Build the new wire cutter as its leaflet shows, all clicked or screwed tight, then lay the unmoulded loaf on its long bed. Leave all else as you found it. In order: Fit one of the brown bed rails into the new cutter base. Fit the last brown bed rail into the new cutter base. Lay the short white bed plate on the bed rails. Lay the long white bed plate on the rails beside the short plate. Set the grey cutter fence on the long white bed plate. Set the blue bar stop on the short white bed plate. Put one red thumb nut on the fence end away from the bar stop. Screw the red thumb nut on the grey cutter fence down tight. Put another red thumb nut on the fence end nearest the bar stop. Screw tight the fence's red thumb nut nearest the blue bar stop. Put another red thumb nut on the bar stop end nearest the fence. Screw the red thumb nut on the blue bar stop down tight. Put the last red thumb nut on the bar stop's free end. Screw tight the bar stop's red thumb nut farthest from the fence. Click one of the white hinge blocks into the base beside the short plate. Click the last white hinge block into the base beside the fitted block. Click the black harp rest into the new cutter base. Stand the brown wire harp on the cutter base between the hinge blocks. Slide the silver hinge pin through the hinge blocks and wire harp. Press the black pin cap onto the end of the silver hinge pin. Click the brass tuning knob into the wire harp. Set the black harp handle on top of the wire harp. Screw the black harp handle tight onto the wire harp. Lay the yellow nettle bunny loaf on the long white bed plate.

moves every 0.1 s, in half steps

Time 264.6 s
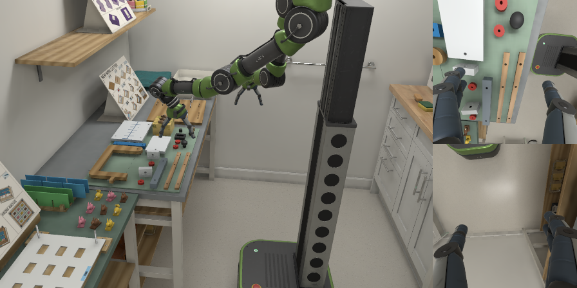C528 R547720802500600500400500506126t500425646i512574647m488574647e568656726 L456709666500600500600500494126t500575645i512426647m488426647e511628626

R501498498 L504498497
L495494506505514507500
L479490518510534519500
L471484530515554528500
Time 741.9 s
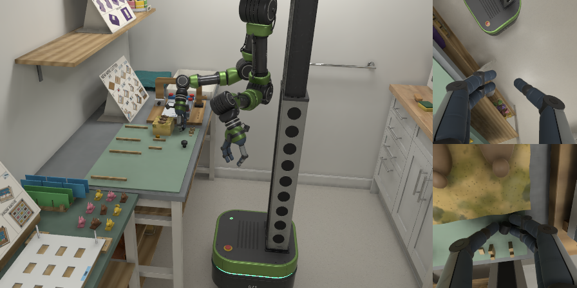C528 R455735740504600501515498599015t500482645i512515647m488514647e539660769 L520701596501600507573504432030t500524645i512477647m488477647e548658678

Rt500501500i500499500m500498499
Rt500507497i500495498m500493497
Rt500514494i500490496m500488495
Rt500518492i500486494m500485494
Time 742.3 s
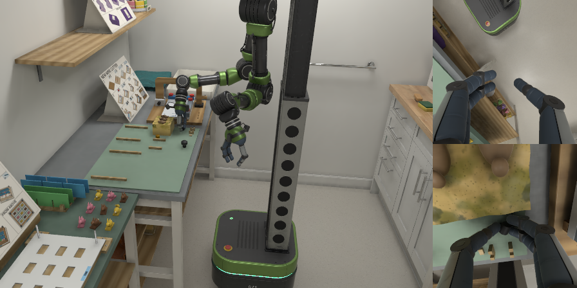C528 R455735741504600501516498599008t500486644i512510645m488512646e539660769 L520701596501600507573504432030t500524645i512477647m488477647e548658678

Rm500484494
Rt500514494m500483493
Ri500498499m500484494
Rm500485494
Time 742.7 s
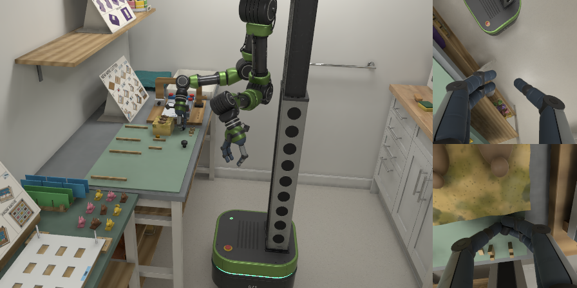C528 R455735741504600502516498599004t500487643i512503642m488512646e538660769 L520701596501600507573504432030t500524645i512477647m488477647e548658678

hold
hold
R504492502
R504480502
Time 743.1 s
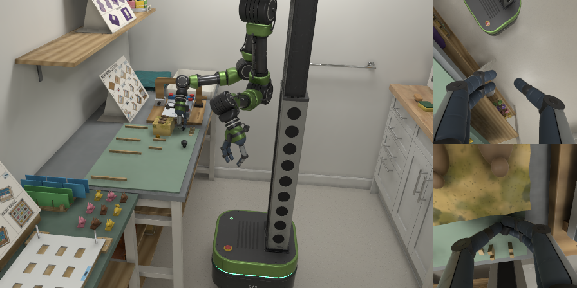C528 R455735741504600502516498599004t500487643i512503643m488513647e539660769 L520701596501600507573504432030t500524645i512477647m488477647e548658678

R502464501t500512495m500482492
R502454501504500505500
R505464498516496522500t500510496i500498499m500482492
R510482494530492542500
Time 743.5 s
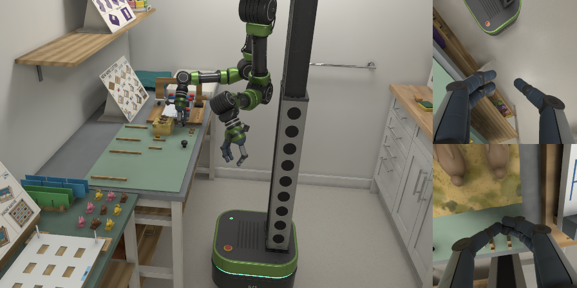C528 R455729741501600505515495599004t500488643i512504643m488513647e541660770 L520701596501600507573504432030t500524645i512477647m488477647e548658678

R513496493539490556500t500509497i500499500m500483493
R511500492542488562500
R510502494544488563500
R510504494544488563500
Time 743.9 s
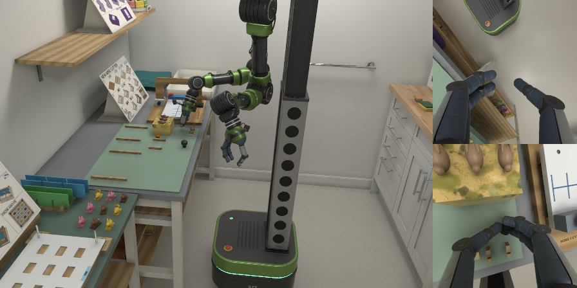C528 R456729740468591527514476596004t500487644i512504643m488513647e555660773 L520701596501600507573504432030t500524645i512477647m488477647e548658678

R508504493542488562500t500509497m500485494
R508504493538488558500t500508497m500487495
R507504495534488551500t500507498i500500501
R505504494530490547500t500506498i500501500m500488495
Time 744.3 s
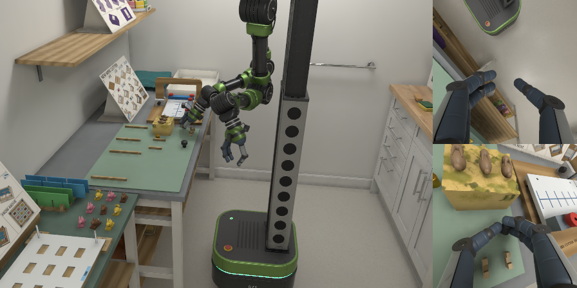C528 R456729740439566544519459589005t500487644i512504643m488513647e560659779 L520701596501600507573504432030t500524645i512477647m488477647e548658678

R506504497528492542500t500505498i500501500
R505502496525492535500t500504499i500502501m500489496
R504500497517494524500i500502501m500490496
Rt500504499m500488496
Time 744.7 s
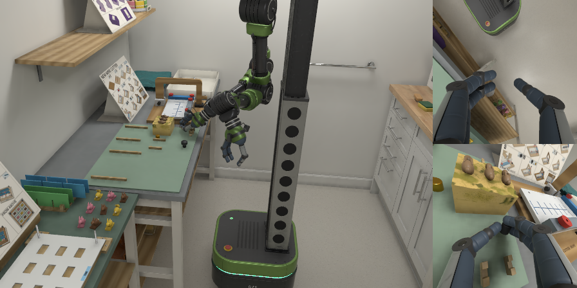C528 R456729739425545549525451584006t500486645i512506644m488513647e559659781 L520701596501600507573504432030t500524645i512477647m488477647e548658678

Rm500490496
Rt500503499i500501501m500491497
Ri500502501m500492497
Rt500502499
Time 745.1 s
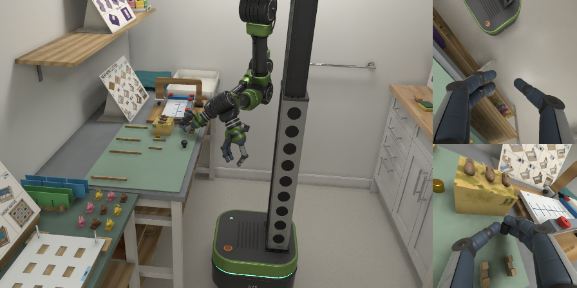C528 R456729739424543549525450583007t500485645i512507645m488512647e559659781 L520701596501600507573504432030t500524645i512477647m488477647e548658678

Ri500502500m500493497
hold
R501500503t500504499i500500499m500492497
Rt500507497i500497499m500490496
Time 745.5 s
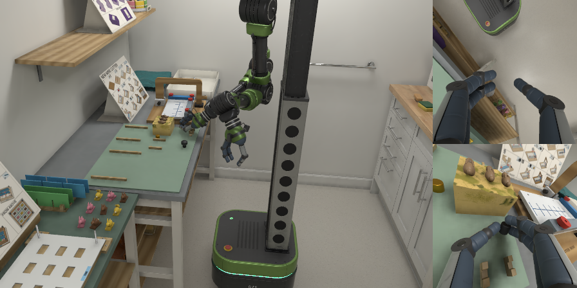C528 R456729739424543549525450583009t500484645i512509645m488512647e559659781 L520701596501600507573504432030t500524645i512477647m488477647e548658678

Rt500510496i500495498m500489495
Rt500510496m500488495
Ri500497499m500487495
hold
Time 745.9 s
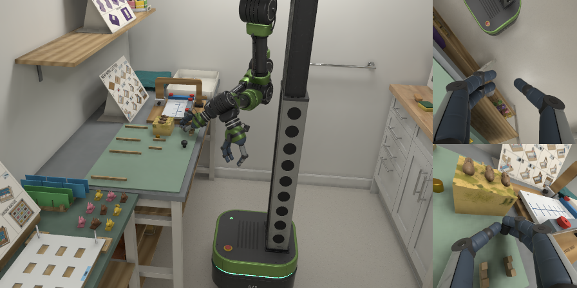C528 R456729739424543549525450583005t500486644i512505643m488512647e559659781 L520701596501600507573504432030t500524645i512477647m488477647e548658678

hold
R500512500t500508497
R500524500
R500528500499500502500t500507498
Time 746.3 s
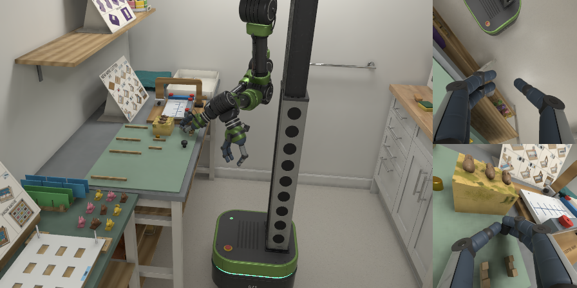C528 R456731739424543549525450583005t500486644i512504643m488512647e558660780 L520701596501600507573504432030t500524645i512477647m488477647e548658678

R500522500i500499500m500487495
Ri500500501
Rt500507498i500501500m500489496
Rt500505498i500501500m500490496
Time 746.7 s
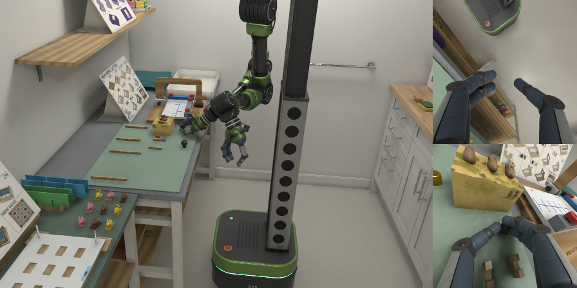C528 R456734739424543549526451583006t500486645i512505644m488512647e557660779 L520701596501600507573504432030t500524645i512477647m488477647e548658678

Rt500504499i500502500m500491497
Rt500503499i500503501m500492497
Rt500503499
R502500501
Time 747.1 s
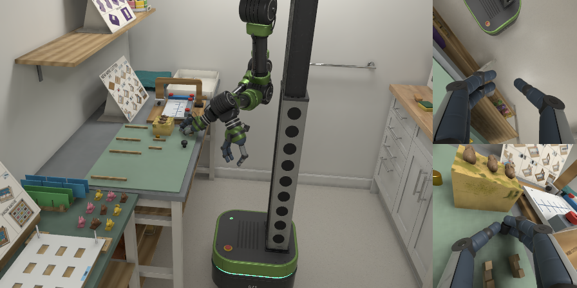C528 R456734739424543549526451583008t500485645i512507644m488512647e557660779 L520701596501600507573504432030t500524645i512477647m488477647e548658678

R502502501m500491497
Rt500502499m500496498
Rt500501500i500499500m500501500
Rt500498500i500501500m500502500
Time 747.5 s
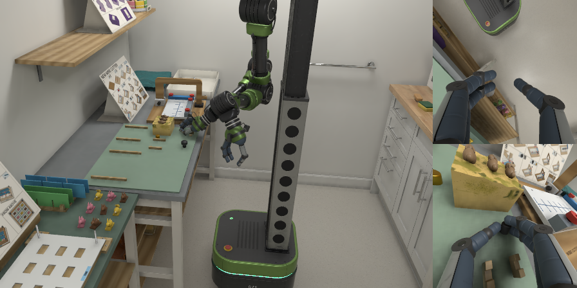C528 R456734739424543549526451583009t500485645i512507645m488514647e557660779 L520701596501600507573504432030t500524645i512477647m488477647e548658678

Rt500497500i500503500m500502500
Rt500495500i500505500m500503500
Rt500491501i500510501m500508500
Rt500489501i500510501m500507499
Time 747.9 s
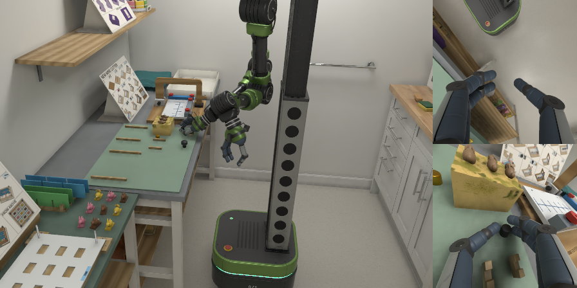C528 R456734739424543549526451583017t500483644i512514645m488519647e557660779 L520701596501600507573504432030t500524645i512477647m488477647e548658678

Rt500489501i500508501m500504499
Rt500488501i500505501
Rt500488502
Rt500488503i500502501
Rt500488503
Rt500487503
Rt500487503
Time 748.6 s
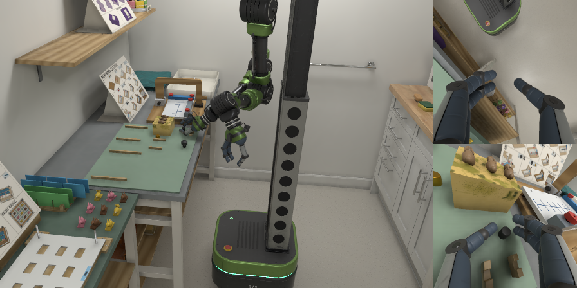C528 R456733739424543549526451583026t500478644i512521647m488521646e557660780 L520701596501600507573504432030t500524645i512477647m488477647e548658678

Rt500487503
Rt500486503
hold
R500508500495502497500t500486503
R503508499488502498500t500485503
R504508500483504498500
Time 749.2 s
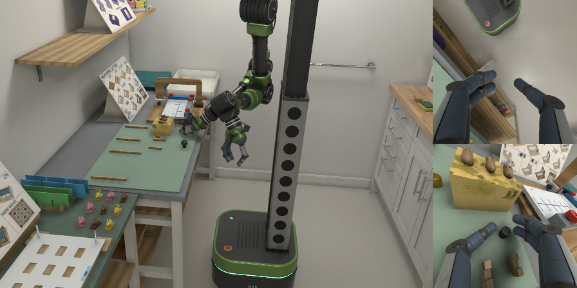C528 R456733739424545547527455585027t500477645i512521647m488521646e558660780 L520701596501600507573504432030t500524645i512477647m488477647e548658678

R506508501483504498500t500485503
R506508501483504498500t500485503
R506510501483502498500t500496502i500496500m500496500
R506510501488502498500t500503501i500495500m500495500
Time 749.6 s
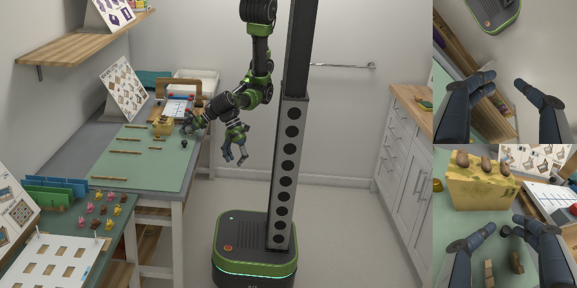C528 R457734739425549544528463589025t500477646i512520647m488520646e559659781 L520701596501600507573504432030t500524645i512477647m488477647e548658678

Rt500505500i500495500
Rt500506500i500495500m500495500
Rt500506500i500495500m500495500
Rt500503499i500497499m500498499
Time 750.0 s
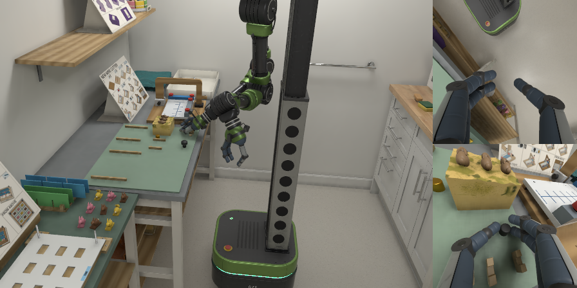C528 R457734739425550544529465589013t500484646i512514647m488515647e560659782 L520701596501600507573504432030t500524645i512477647m488477647e548658678

Rt500511496i500491497m500492497
Rt500519491i500486494m500485494
Rt500520490i500485494m500482493
Rt500512494i500493497m500484494
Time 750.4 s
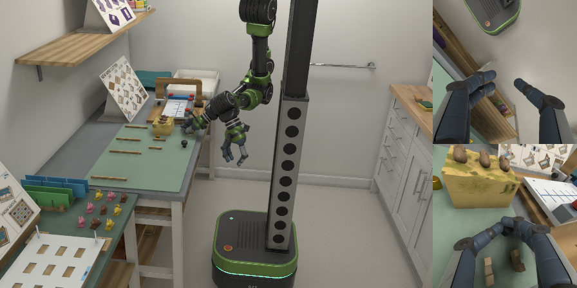C528 R457735739426550544528465589001t500491643i512501641m488516647e560659782 L520701596501600507573504432030t500524645i512477647m488477647e548658678

Rt500503499i500503502m500489497
Rt500499501i500507503m500491497
Ri500507503m500490496
Ri500505502
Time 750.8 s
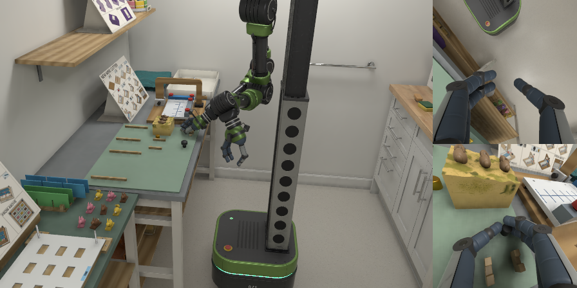C528 R457735739426550544529465589006t500487644i512506644m488515646e560659782 L520701596501600507573504432030t500524645i512477647m488477647e548658678

Rt500501500m500492497
R500494500t500502500m500493498
R500484500
R500468500t500503499
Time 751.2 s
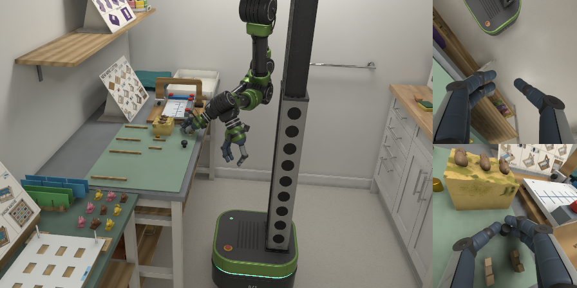C528 R457733739426550544529465589008t500486645i512508645m488514646e560659782 L520701596501600507573504432030t500524645i512477647m488477647e548658678

R502450501t500504498
R496426503497500501500
R487402507494502499500t500503499m500495498
R469384516485506494500m500494498
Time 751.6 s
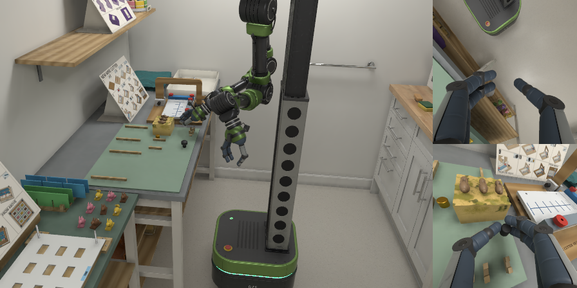C528 R456721740426552543529467590008t500486645i512508645m488514646e564658784 L520701596501600507573504432030t500524645i512477647m488477647e548658678

R451376524475510492500t500504499
R429382533465514489500
R411392542457516487500
R395404549449520485500
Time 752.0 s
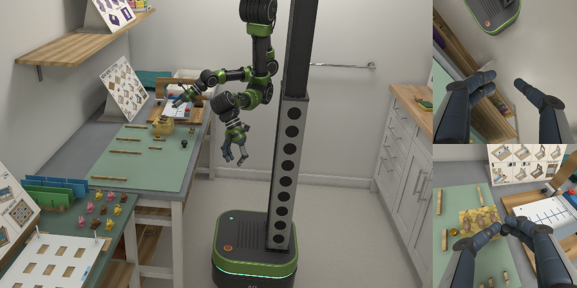C528 R444702746434565537535483592008t500486645i512508645m488514646e565658780 L520701596501600507573504432030t500524645i512477647m488477647e548658678

R383416556441522483500
R374428561438522481500
R369438565436524480500t500503499
R366448568434524479500
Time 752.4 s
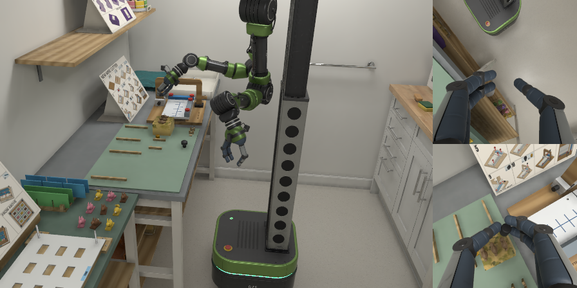C528 R423691755446582518547512587008t500486645i512508645m488514646e549661771 L520701596501600507573504432030t500524645i512477647m488477647e548658678

R365456570432526478500
R365462570432526478500
R364468571431526477500
R367474570432526478500
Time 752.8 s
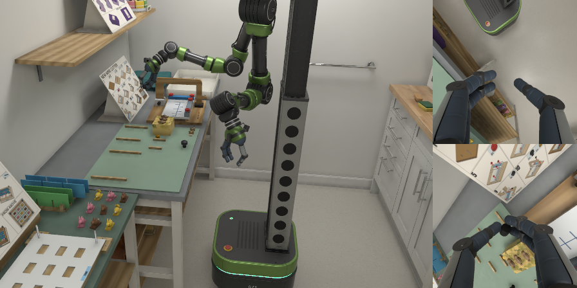C528 R400685767458590490562537569008t500486645i512508645m488514646e523657773 L520701596501600507573504432030t500524645i512477647m488477647e548658678

R371480571434526479500t500504499
R385486562441524483500t500505498i500499500m500493498
R406490550451520486500t500506498m500492498
R437494535467514490500t500507497i500498499m500492497
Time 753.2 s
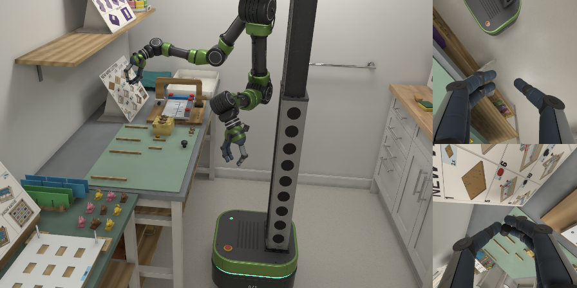C528 R381683776464587465574549546007t500487645i512508645m488514647e500647782 L520701596501600507573504432030t500524645i512477647m488477647e548658678

R468496519482508495500i500498499m500491496
Rt500504499i500499500m500493498
Rt500501500i500502501m500494498
R503498499500500500500i500503501
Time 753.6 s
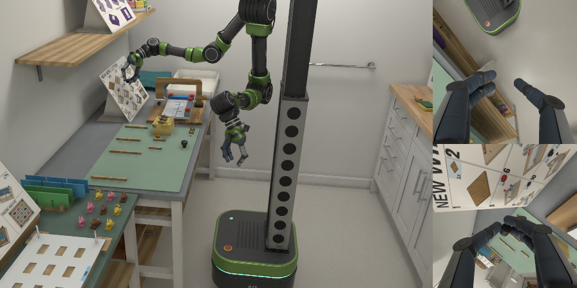C528 R379683778464585462576550541007t500486645i512507645m488514647e495643785 L520701596501600507573504432030t500524645i512477647m488477647e548658678

hold
Ri500502501m500495499
hold
B500494500
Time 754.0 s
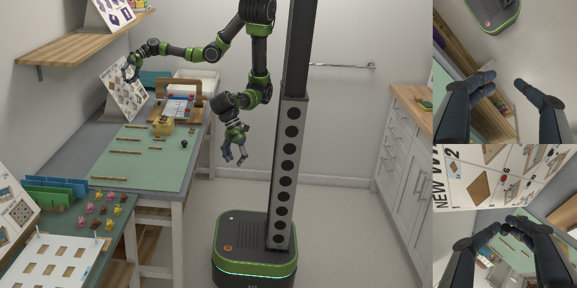C528 R378683778465585462576550542009t500486645i512510646m488514647e495643785 L520701596501600507573504432030t500524645i512477647m488477647e548658678

Rm500495498 B500483500
B500470500
B500460499
B500451499
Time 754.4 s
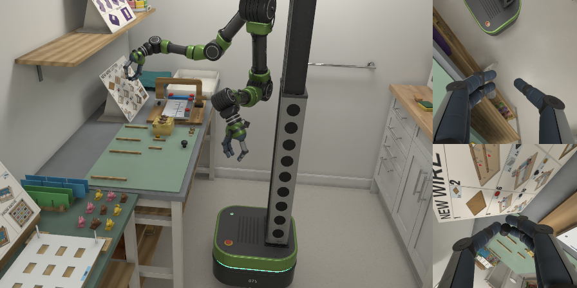C528 R380683791465586462576550542009t500486645i512510646m488514647e496643796 L521701610501600507573504432030t500524645i512477647m488477647e549658690

B500444499
B500440499
B500439499
B500441499
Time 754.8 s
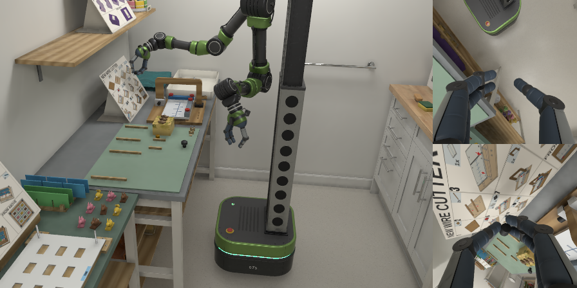C528 R382683819465585462576550541009t500486645i512510646m488514647e499643822 L523700637501600507573504432030t500524645i512477647m488477647e551658716

B499445499
B499452499
B500460499
B500470499
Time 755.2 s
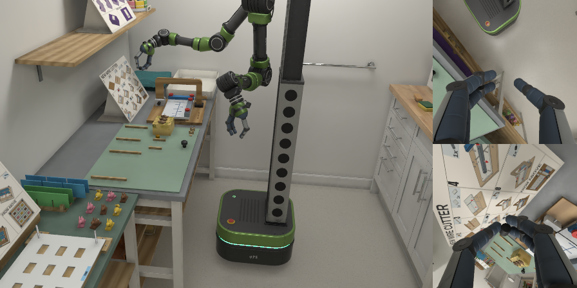C528 R385683841464585461576550541009t500486645i512510646m488514647e501643844 L525700658501600506573504432030t500524645i512477647m488477647e553658737

B500481500
hold
hold
hold
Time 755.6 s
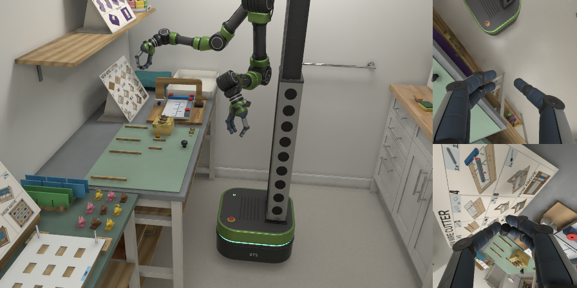C528 R385683842465585462576550541009t500486645i512510646m488514647e502643849 L525701660501600507573504432030t500524645i512477647m488477647e554658742

hold
hold
hold
hold
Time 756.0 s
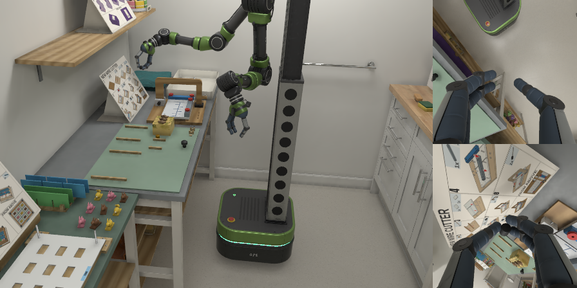C528 R385683843465585462576550541009t500486645i512510646m488514647e502643848 L525701660501600507573504432030t500524645i512477647m488477647e554658742

hold
hold
hold
hold
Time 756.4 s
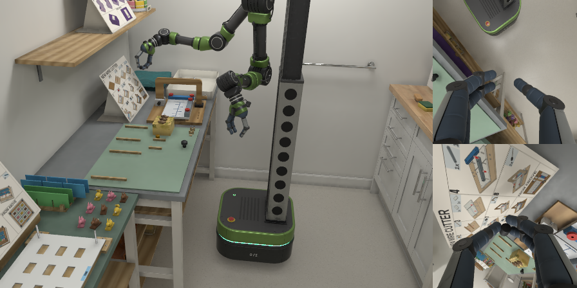C528 R385683842465585462576550541009t500486645i512510646m488514647e502643849 L525701660501600507573504432030t500524645i512477647m488477647e554658742

hold
hold
L471496494499514502500
L438496488500530504500
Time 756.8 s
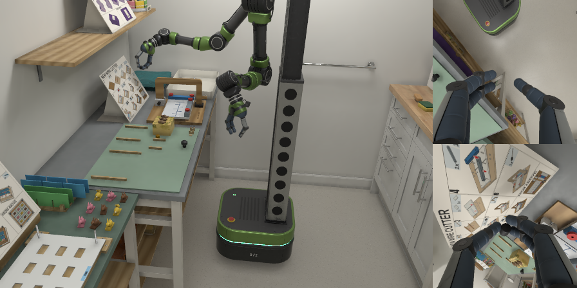C528 R385683843465585462576550541009t500486645i512510646m488514647e502643849 L523700659501600506570504429030t500524645i512477647m488477647e554658741

L397500485502546505500
L372506486501558507500
L354510494501564507500
L348514507502566510500
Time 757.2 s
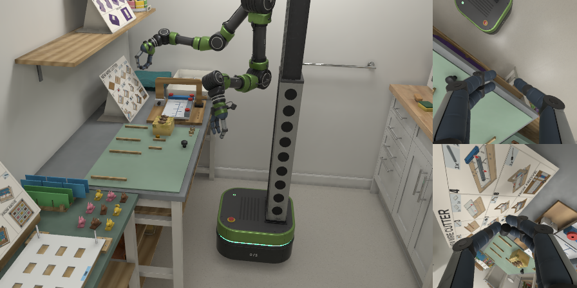C528 R385683842465585462576550541009t500486645i512510646m488514647e502643849 L501702658500600507543506410030t500524645i512477647m488477647e552660733

L346514519502564510500
L348514532502562510500
L350512542502562510500
L353512552502560510500
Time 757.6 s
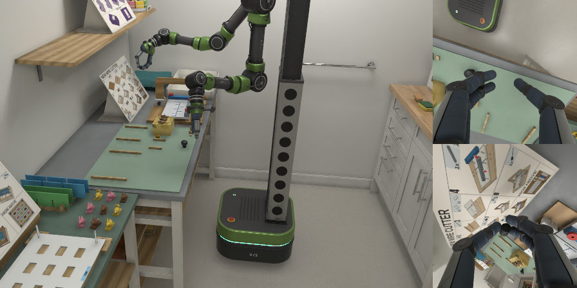C528 R385683842465585462576550541009t500486645i512510646m488514647e502643849 L475704663499600509508509401030t500524645i512477647m488477647e546661726

L357512563502558510500
L361512572502558510500
L367512582501556512500
L373510589501556512500
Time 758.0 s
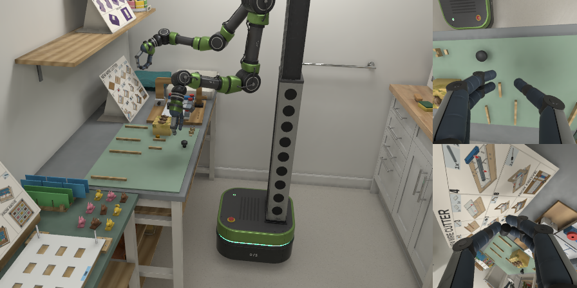C528 R385683842465585462576550541009t500486645i512510646m488514647e502643849 L452706676497599510475509404030t500524645i512477647m488477647e538660722

L380510597502554510500
L385510605502552510500
L392510613502550510500
L397508620502550510500
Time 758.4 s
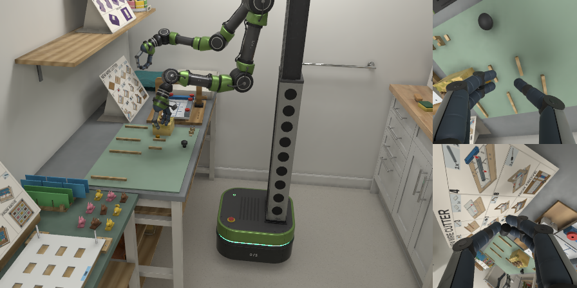C528 R385683842465585462576550541009t500486645i512510646m488514647e502643849 L433708694496599511447507416030t500524645i512477647m488477647e530659721

L405508626503548511500
L412508630503548511500
L421508635503546511500
L426508638503546511500
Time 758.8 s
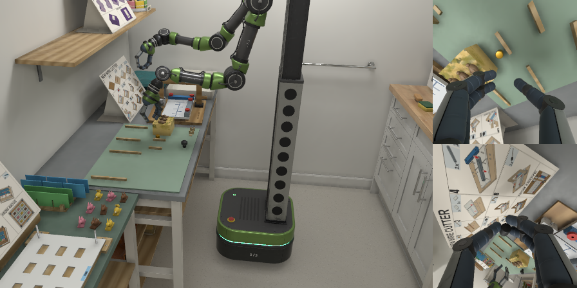C528 R385683842465585462576550541009t500486645i512510646m488514647e502643849 L418710716494599514425505434030t500524645i512477647m488477647e522658723

L437510643504544509500
L443510644504544509500
L452510649504542509500
L460512651504542509500
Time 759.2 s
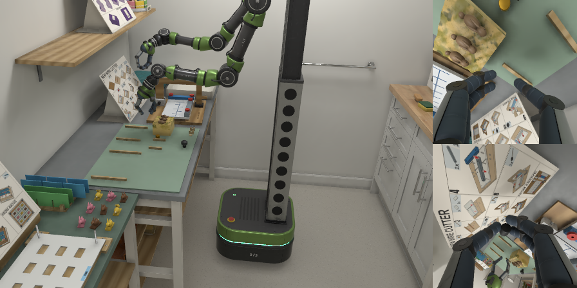C528 R385683843465585462576550541009t500486645i512510646m488514647e502643849 L408712740494598517411502455030t500524645i512477647m488477647e515656727

L468512652506540510500
L477514653506540510500
L484516652506538510500
L492520654506538510500
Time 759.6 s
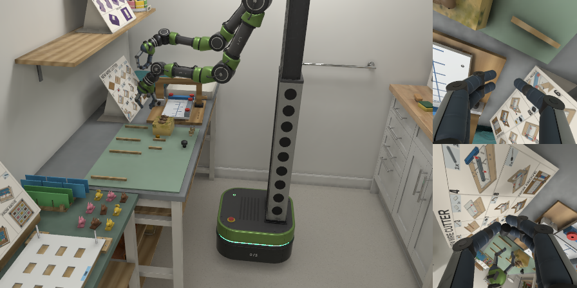C528 R385683843465585462576550541009t500486645i512510646m488514647e502643849 L404715767493597521403498477030t500524645i512477647m488477647e509653734

L501526654506536510500
L509532649507536508500
L517544633505532507500
L523550611506528505500
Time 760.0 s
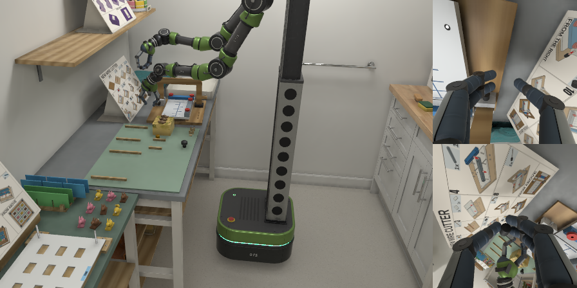C528 R385683843465585462576550541009t500486645i512510646m488514647e502643849 L406721791494597525400494497030t500524645i512477647m488477647e505650742

L524552575504518505500
L521546542504512502500
L513530518
hold
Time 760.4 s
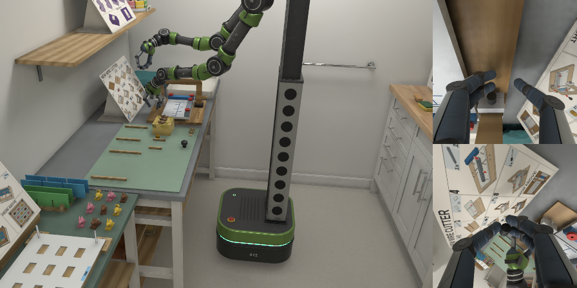C528 R385683843465585462576550541009t500486645i512510646m488514647e502643849 L409728799495596527400493504030t500524645i512477647m488477647e503648746

L504504500502500501500
hold
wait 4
L502498496
L502496496
